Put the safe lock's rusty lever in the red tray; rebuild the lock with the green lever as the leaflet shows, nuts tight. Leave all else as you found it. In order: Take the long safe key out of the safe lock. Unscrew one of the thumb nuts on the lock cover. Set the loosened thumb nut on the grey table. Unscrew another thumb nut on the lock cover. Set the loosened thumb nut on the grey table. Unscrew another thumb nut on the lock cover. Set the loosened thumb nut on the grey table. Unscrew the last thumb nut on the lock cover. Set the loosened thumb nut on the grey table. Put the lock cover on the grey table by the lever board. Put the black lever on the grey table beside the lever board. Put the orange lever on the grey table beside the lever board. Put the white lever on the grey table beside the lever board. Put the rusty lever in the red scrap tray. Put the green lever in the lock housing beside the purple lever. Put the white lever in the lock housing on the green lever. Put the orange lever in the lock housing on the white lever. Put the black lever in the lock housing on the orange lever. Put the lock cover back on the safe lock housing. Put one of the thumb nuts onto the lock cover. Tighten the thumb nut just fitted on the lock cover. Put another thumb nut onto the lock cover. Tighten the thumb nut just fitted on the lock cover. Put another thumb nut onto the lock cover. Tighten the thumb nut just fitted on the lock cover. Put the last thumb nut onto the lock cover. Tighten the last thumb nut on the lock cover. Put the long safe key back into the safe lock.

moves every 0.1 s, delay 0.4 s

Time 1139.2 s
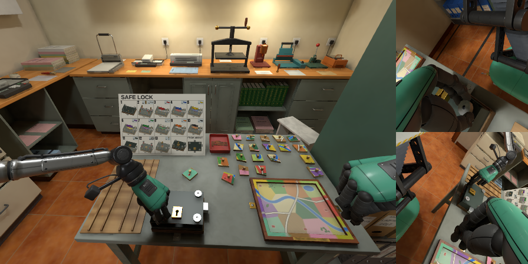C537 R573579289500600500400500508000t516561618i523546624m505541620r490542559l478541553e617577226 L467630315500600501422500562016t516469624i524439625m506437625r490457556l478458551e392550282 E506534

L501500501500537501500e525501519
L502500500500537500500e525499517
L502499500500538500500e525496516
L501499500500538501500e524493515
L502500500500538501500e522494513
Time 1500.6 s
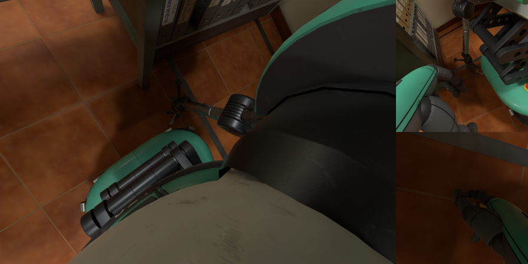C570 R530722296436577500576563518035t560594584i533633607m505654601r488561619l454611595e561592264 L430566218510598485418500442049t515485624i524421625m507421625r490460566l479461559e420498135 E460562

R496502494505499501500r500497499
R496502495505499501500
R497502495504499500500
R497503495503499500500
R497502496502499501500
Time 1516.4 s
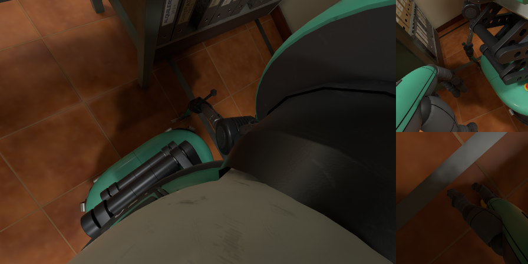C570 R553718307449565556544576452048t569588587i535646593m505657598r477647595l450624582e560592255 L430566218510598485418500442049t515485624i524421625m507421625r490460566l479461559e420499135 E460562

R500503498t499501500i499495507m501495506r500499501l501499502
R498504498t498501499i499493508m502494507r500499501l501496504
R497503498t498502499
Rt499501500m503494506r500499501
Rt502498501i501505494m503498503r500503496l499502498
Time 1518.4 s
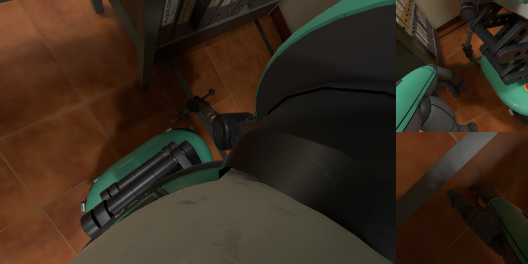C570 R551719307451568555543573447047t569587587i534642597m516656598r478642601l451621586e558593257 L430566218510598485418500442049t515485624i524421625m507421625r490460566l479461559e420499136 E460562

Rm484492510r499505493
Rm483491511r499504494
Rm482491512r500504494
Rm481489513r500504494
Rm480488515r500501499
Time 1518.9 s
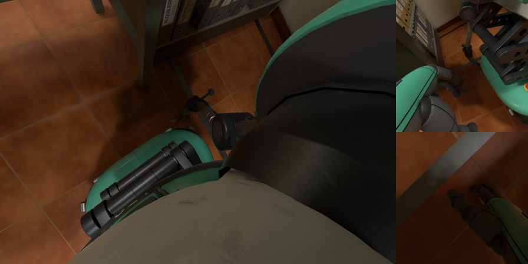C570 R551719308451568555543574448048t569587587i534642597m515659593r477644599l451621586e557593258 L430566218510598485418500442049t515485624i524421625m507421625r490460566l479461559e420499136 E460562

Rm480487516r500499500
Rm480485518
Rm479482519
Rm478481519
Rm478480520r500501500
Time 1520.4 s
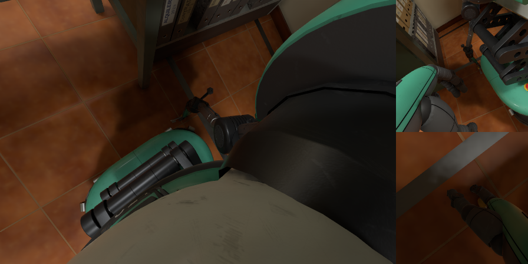C570 R549719305445568548551573455047t569587587i534642597m509655600r477645598l451621586e559593256 L430566218510598485418500442049t515485624i524421625m507421625r490460566l479461559e421499136 E460562

Rm475471522
R498500497m482476515r500501499
Rm510512493
Rm518522485
Rm518520486
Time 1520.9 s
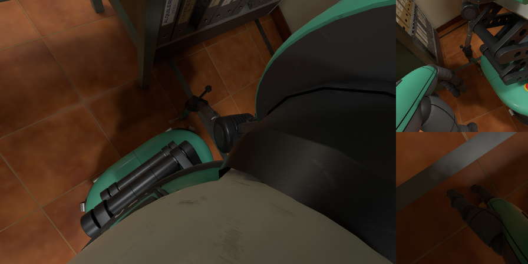C570 R548720305446571545554570454036t569587587i534643597m486633617r477644598l451622585e558593256 L430566218510598485418499442049t515485624i524421625m507421625r490460566l479461559e420498135 E460562

R501500499501500501500m517520483
R502500499i500503497m516520480r500502497l500502497
R503497498m516522474
R502495498m512517476r500502497
R499491500m500501498
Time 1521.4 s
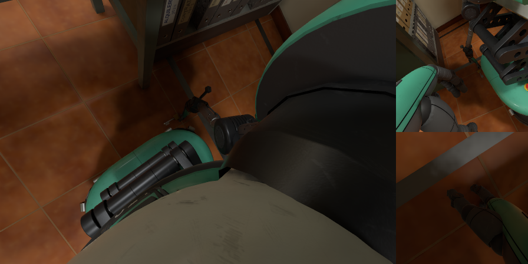C570 R547719305443568545552573456040t569587587i534643596m494642613r477645597l451622585e559593255 L430566218510598485418500442049t515485624i524421625m507421625r490460566l479461559e420499135 E460562

R500492500m496495508
R500495499m496494509
Rm498497505
R501499500 L500500500
hold
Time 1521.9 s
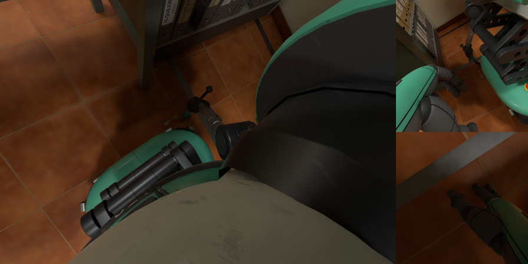C570 R548716304442568546553573457051t569587587i534646593m508660593r477648594l451624582e560592249 L430566218510598485418499442049t515485624i524421625m507421625r490460566l479461559e420498135 E460562

hold
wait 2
L501509501498498500500
L501518503497495499500
L502529504495492499500
L502537505493489499500
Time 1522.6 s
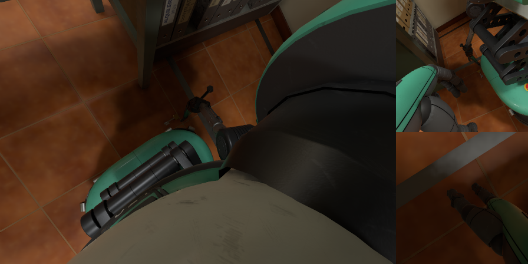C570 R548715304442568546553574458049t569587587i534646593m506657597r477648594l451624582e560592248 L430566218510598485418499442049t515485624i524421625m507421625r490460566l479461559e420498135 E460562

L503545505492487499500
L502550506491486498500
L502552506491486498500
L502551506491486499500
L502550505491485499500
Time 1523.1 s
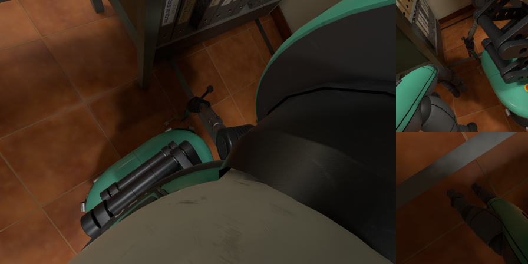C570 R548715304442568546553574458049t569587587i534646593m506657597r477648594l451624582e560592248 L431580220514596478427495432049t515485624i524421625m507421625r490460566l479461559e412502141 E460562

L503551505491485499500
L505550506491486499500
L506547507491486499500
L507541510491485499500
L509536512491485499500
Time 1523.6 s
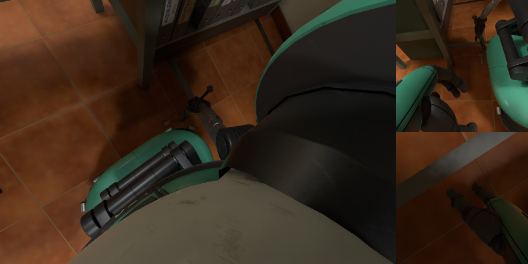C570 R548715304442568546553574457049t569587587i534646593m506657597r477648594l451624582e560592248 L432607222526590466447484417049t515485624i524421625m507421625r490460566l479461559e401517150 E460562

L512531515490485499500
L514527517490485499500
L516521519490485499500
L518518520490485499500e500524518
L519515521490485499500
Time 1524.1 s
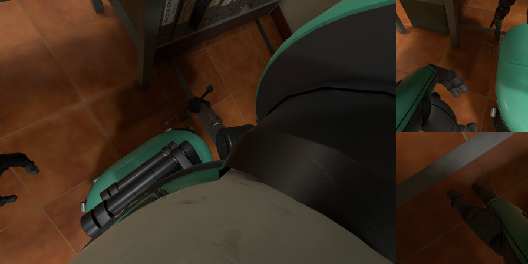C570 R548715304442568546553574457049t569587587i534646593m506657597r477648594l451624582e560592248 L437629227539582459469470410049t515485624i524421625m507421625r490460566l479461559e398536158 E460562

L518514521490485499500m500501500
L519514521490484499500
L519515521491484499500
L519515521490485498500
L518514521490485498500t500499500
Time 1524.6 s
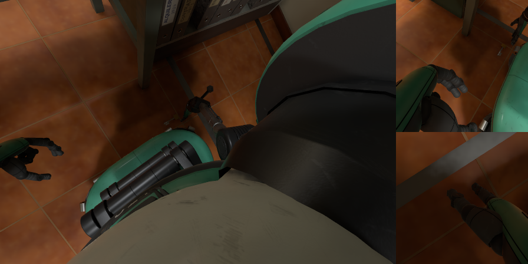C570 R548715304442568546553574457049t569587587i534646593m506657597r477648594l451624582e560592248 L446640237553573457493453412049t515485624i524421625m507421625r490460566l479461559e399550168 E460562

L518514521490484499500i500501500
L518514521490484499500
L518514521490485499500
L518514521490485498500e512517522
L518515521490485498500
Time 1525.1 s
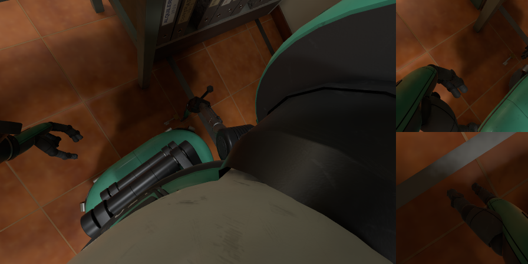C570 R548715304442568546553574457049t569587587i534646593m506657597r477648594l451624582e560592248 L457647248567563461514437423049t515485624i524421625m507422625r490460566l479461559e403562178 E460562

L518514522491485499500
L519514521490484499500
L519513522490484499500
L519513521490485498500i500501500m500501500
L518514520490485499500
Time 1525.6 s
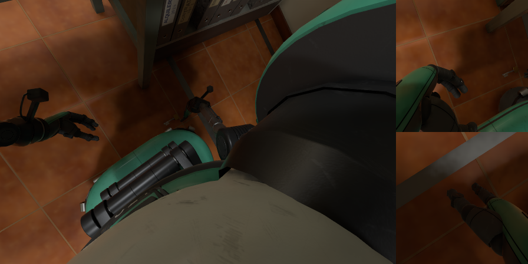C570 R548715304442568546553574458049t569587587i534646593m506657597r477648594l451624582e560592249 L467655260579554471531424443048t515485624i524422625m507422625r490460566l479461559e410572189 E460562

L518515520490485499500
L518514520490484499500
L519514519490484498500t500499500
L519514519491485498500e520508521
L518512517492487499500
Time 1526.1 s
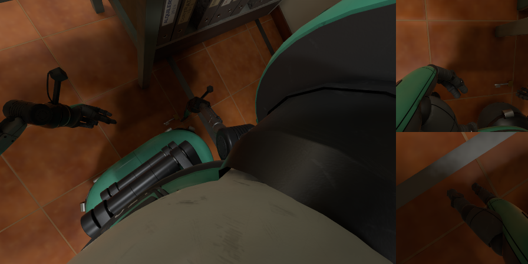C570 R548715304442568546553574458049t569587587i534646593m506657597r477648594l451624582e560592249 L477662272587547485541414469047t515485624i524423625m507423625r490460566l479461559e421580200 E460562

L514510514492489500500
L511508511494491500500
L508505508496494500500
L504502504498497500500
hold
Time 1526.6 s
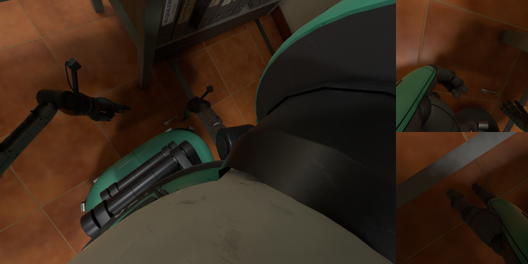C570 R548715304442568546553573457049t569587587i534646593m506657597r477648594l451624582e560592248 L487669282591542501542409495046t515484624i524423625m507423625r490460566l479461559e432584210 E460562

hold
hold
hold
Re505499502
hold
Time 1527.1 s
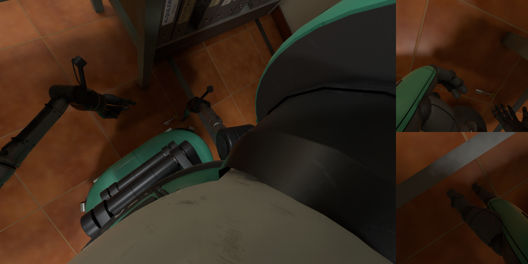C570 R548715304442568546553574457049t569587587i534646593m506657597r477648594l451624582e560592248 L489671285591542505542409503046t515484624i524423625m507423625r490460566l479461559e435585213 E460562

hold
L501500500
hold
hold
hold
B500503500
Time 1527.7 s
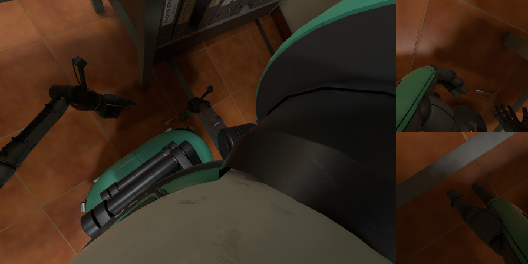C570 R548715304442568546553574458049t569587587i534646593m506657597r477648594l451624582e561592249 L490671285591542505542409503046t515484624i524423625m507423625r490460566l479461559e435585213 E460562

B502513500
B505527500
B506536499
B506534499
R500500500 B503521500
B504506500
B509499500
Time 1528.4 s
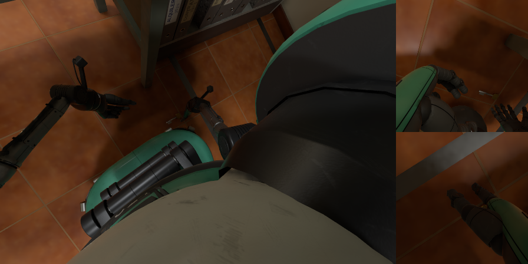C571 R548715304442568546553574457049t569587587i534646593m506657597r477648594l451624582e559592248 L489671285590542505542409503046t515484624i524423625m507423625r490460566l479461559e433585212 E460562

B515498500
B515499500
B509499500
hold
hold
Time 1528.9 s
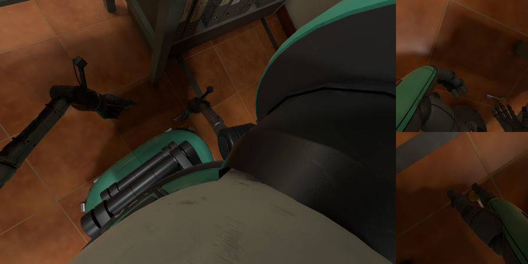C571 R547716304442568546553574458049t569587587i534646593m506657597r477648594l451624582e560592250 L489671285590542505542409503046t515484624i524423625m507423625r490460566l479461559e434585214 E460562

hold
hold
hold
hold
hold
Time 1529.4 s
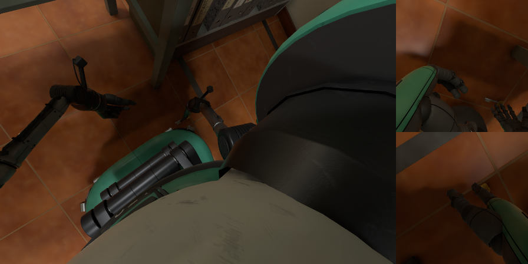C570 R548715304442568546553574458049t569587587i534646593m506657597r477648594l451624582e561592249 L489671285591542505542409503046t515484624i524423625m507423625r490460566l479461559e435585213 E460562

R505499501
R509499502500499501500
R512499503499499501500
R512499503499499501500
R510500503
R508502502500499501500
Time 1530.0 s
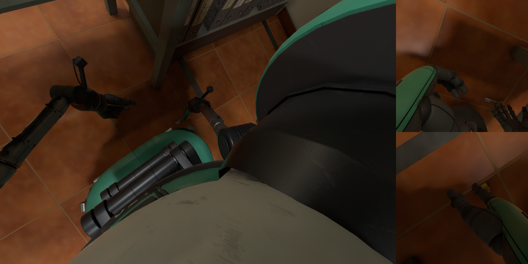C570 R549715304442568546553574458049t569587587i534646593m506657597r477648594l451624582e562592250 L490671285591542505542409503046t515484624i524423625m507423625r490460566l479461559e435585213 E460562

R503503501
R501504500
R500505499
R500505499
hold
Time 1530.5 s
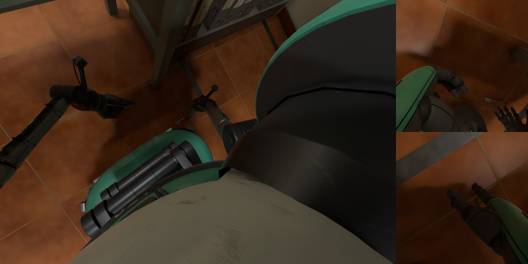C570 R554716306440567544552574458049t569587587i534646593m506657597r477648594l451624582e565592253 L490671285591542505542409503046t515484624i524423625m507423625r490460566l479461559e435585213 E460562

hold
hold
R500500500
Re506499503
Re511498504
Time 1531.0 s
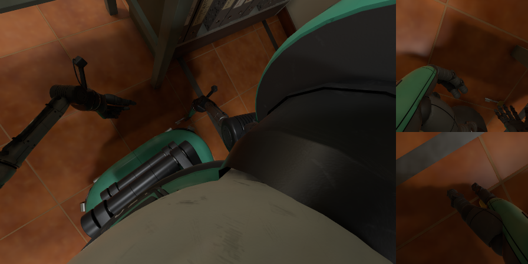C570 R554718305440567544552574458049t569587587i534646593m506657597r477648594l451624582e564592256 L490671285591542505542409503046t515484624i524423625m507423625r490460566l479461559e435585213 E460562

Re513497505
Re513497506
Re513497507
Re512497508
Re511496509
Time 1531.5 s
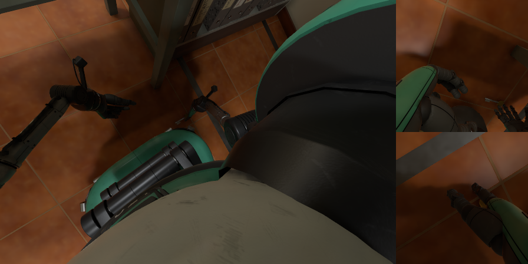C570 R554718305440567544552574458049t569587587i534646593m506657597r477648594l451624582e567591257 L490671285591542505542409503046t515484624i524423625m507423625r490460566l479461559e435585213 E460562

Re510496510
Re509496511
Re508496511
R500501500
R500503500
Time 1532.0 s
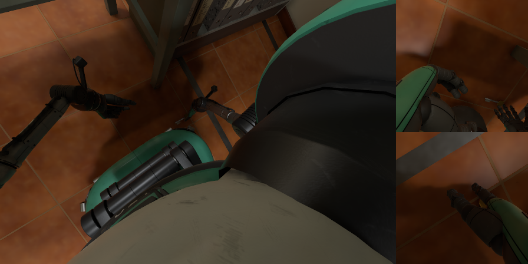C570 R554718305440567544552574458049t569587587i534646593m506657597r477648594l451624582e573589262 L490671285591542505542409503046t515484624i524423625m507423625r490460566l479461559e435585213 E460562

R500505500
R500505501
R499505497
R496504491m504499501
R493502487
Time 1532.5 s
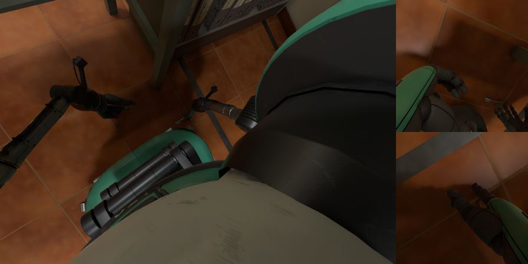C570 R554719306440567544552574458050t569587587i534646593m504658597r477648594l451624582e572589266 L490671285591542505542409503046t515484624i524423625m507423625r490460566l479461559e435585213 E460562

R500501500500501501500i500499501m506499501r500500501l500500501e502500499
Rm509500500 L500500501
Rm511504496
Rm507500500
Rm506499500
